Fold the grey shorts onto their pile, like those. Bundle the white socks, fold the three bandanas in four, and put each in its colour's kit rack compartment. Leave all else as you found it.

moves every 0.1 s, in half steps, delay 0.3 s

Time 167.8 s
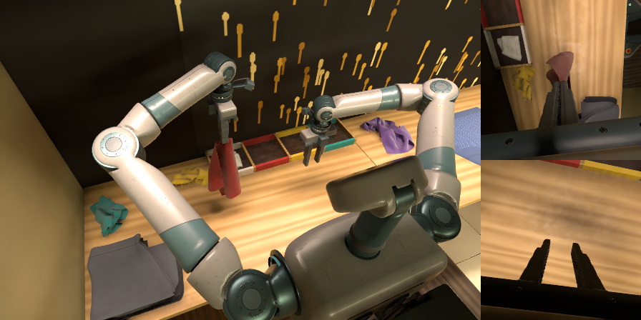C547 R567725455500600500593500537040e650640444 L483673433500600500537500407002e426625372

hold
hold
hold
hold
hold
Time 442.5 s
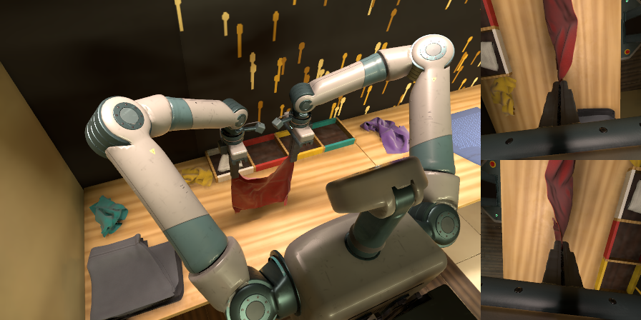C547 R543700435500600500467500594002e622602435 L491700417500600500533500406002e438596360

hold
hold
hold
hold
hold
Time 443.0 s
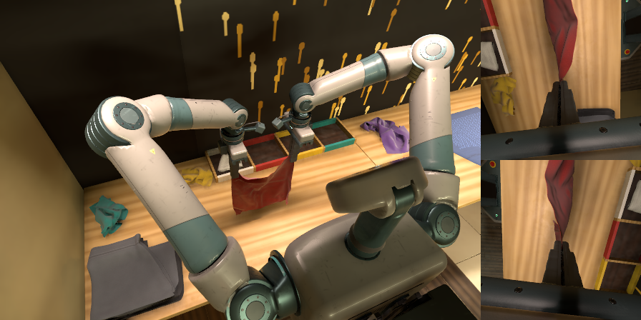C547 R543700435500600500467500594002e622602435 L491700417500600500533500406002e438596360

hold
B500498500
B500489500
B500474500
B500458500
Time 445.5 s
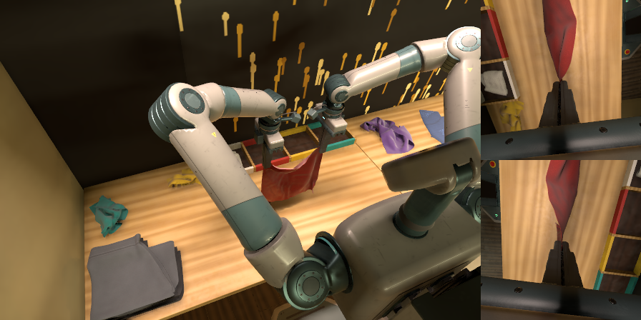C547 R571700447500600500467500594002e651602446 L519700428500600500533500406002e466596372

R506506500 L495506496
R513512501 L491512494
R514516501 L490514492e479524504
R514516501 L490514492e476530506
R511514500 L492512493e474532507
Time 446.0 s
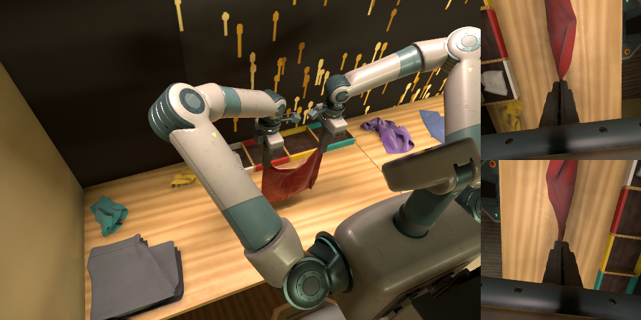C547 R572700447500600500467500594002e651602446 L519700428500600500533500406002e466596372

R507508499 L493508495e483524506
R505504498 L497504497
hold
hold
hold
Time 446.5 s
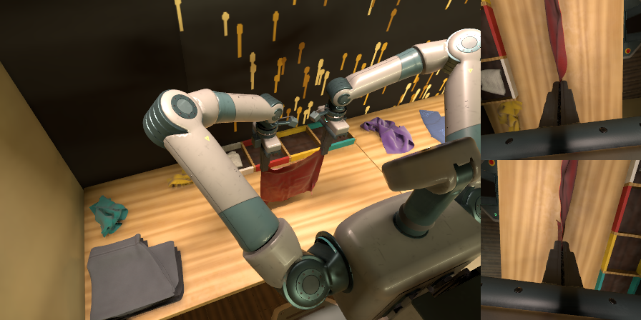C547 R574703447500600500467500594002e653604447 L517703427500600500533500406002e462601372

hold
hold
hold
hold
R501498498
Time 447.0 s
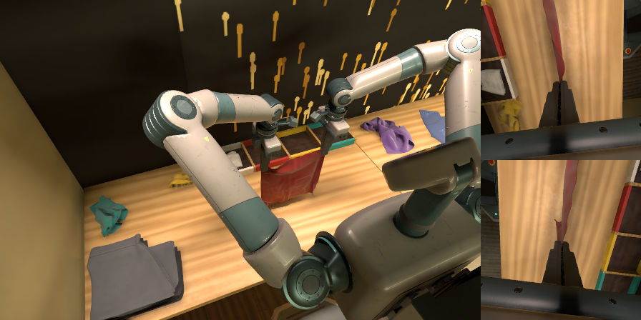C547 R574703447500600500467500594002e653604447 L517703427500600500533500406002e461601372

hold
hold
hold
hold
hold
hold
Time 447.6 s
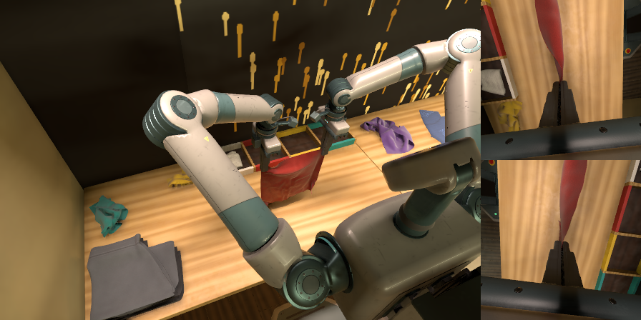C547 R574703447500600500467500594002e653604447 L517703427500600500533500406002e461601372

hold
hold
hold
hold
hold
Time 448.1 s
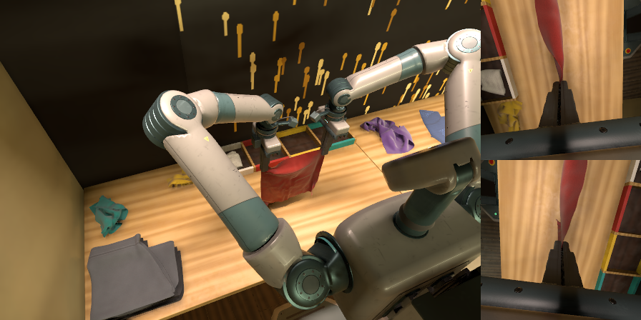C547 R574703447500600500467500594002e653604447 L517703427500600500533500406002e461601372

hold
hold
hold
hold
hold
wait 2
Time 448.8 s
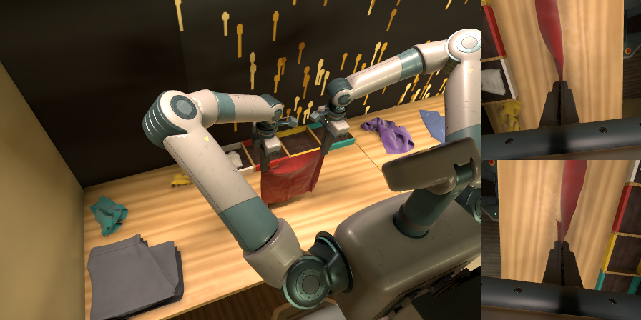C547 R574703447500600500467500594002e653604447 L517703427500600500533500406002e461601372

R500506500 L498506499
R499514504 L497516503
R499526508 L495528507
R499534514 L493536512
R497542518 L491542518
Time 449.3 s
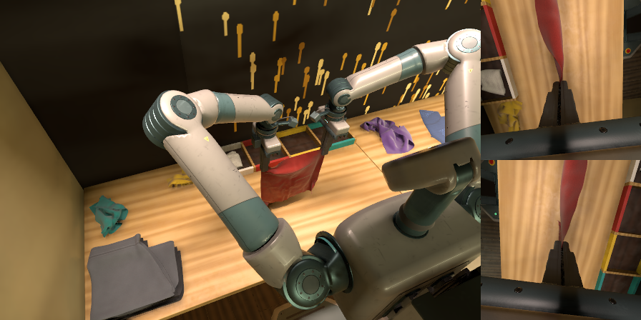C547 R574703447500600500467500594002e653604447 L517703427500600500533500406002e461601372

R495544524 L489544523
R491544529e479530520 L486544529
R489544534e477530519 L487544533e496546533
R489542539e477530519 L485544537e489558534
R488542540e479534520 L484544539e489560532
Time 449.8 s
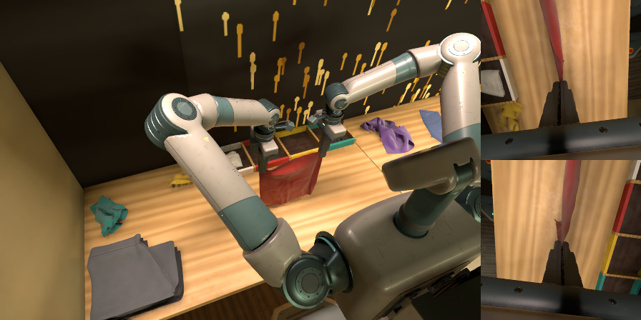C547 R573710450500600500467500594002e651608450 L515710430500600500533500406002e461606376

R490542541e481536520 L483544538
R490542541e481540520 L484544541
R491542539e486552525 L486544540
R489542539e491564529 L487542542
R486542540 L486542540
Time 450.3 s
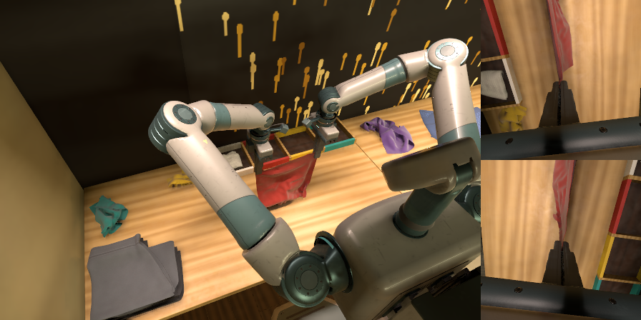C547 R571720459500600500467500594002e647615454 L512720439500600500533500406002e459617383

R484542539 L486540540
R484542539 L484542539
R486540540 L484540539
R486540540 L484542539
R484540539 L484542539
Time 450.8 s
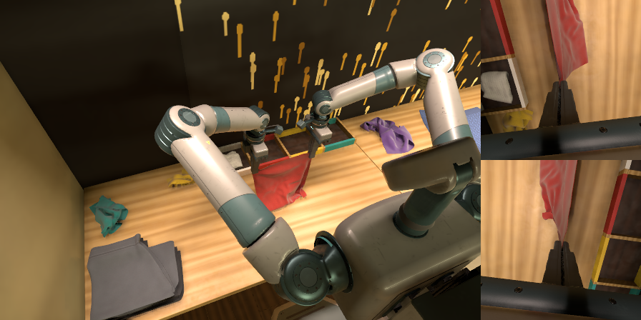C547 R569728466500600500467500594002e645624458 L510728446500600500533500406002e460622387

R484540541 L484540539
R482540540 L484540539
R483538536 L487538538e519538529
R485536533e471532508 L489536534
R489528528 L491528529
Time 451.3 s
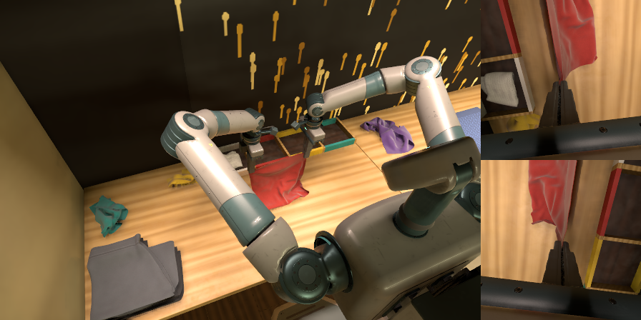C547 R566736474500600500467500594002e641632461 L507736454500600500533499406002e462630392

R494522521 L494522521
R497514514 L495512513
hold
hold
hold
